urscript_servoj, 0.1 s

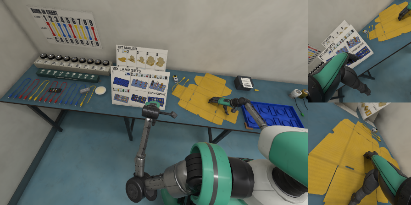R joints 48 12 -35 49 59 -56 -47, 611 -90 797, 1 1 -100, 58 82 2, 96, tips 15 -37 105, 21 129 107, 4 131 108, -13 131 104, -31 125 83. L joints -17 39 45 137 57 -95 5, 335 401 1039, 0 0 -100, -100 0 0, 96, tips 15 12 123, 21 -106 124, 4 -106 125, -13 -107 122, -28 -104 102. Torso joints 314. Base. Camera -78 386 1746, 58 4 -82, 13 -99 5
servoj([0.8346, 0.2109, -0.6149, 0.8536, 1.0284, -0.9813, -0.8255]) # right
rq_move(0) # right
set_thumb([0.015, -0.037, 0.105]) # right
set_index([0.021, 0.129, 0.107]) # right
set_middle([0.004, 0.131, 0.108]) # right
set_ring([-0.013, 0.131, 0.104]) # right
set_little([-0.031, 0.125, 0.083]) # right
servoj([-0.2888, 0.6825, 0.7915, 2.3987, 0.9992, -1.6500, 0.0909]) # left
rq_move(0) # left
set_thumb([0.015, 0.012, 0.123]) # left
set_index([0.021, -0.106, 0.124]) # left
set_middle([0.004, -0.106, 0.125]) # left
set_ring([-0.013, -0.107, 0.122]) # left
set_little([-0.028, -0.104, 0.102]) # left
set_torso([0.314])
set_base([0.000, 0.000, 0.0000])

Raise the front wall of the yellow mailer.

servoj([0.8363, 0.2048, -0.6168, 0.8376, 1.0273, -0.9771, -0.8309]) # right
set_thumb([0.015, -0.036, 0.106]) # right
set_middle([0.004, 0.130, 0.108]) # right
set_little([-0.031, 0.125, 0.084]) # right
servoj([-0.2871, 0.6849, 0.7887, 2.3962, 0.9987, -1.6494, 0.0922]) # left
set_base([0.000, 0.000, 0.0001])
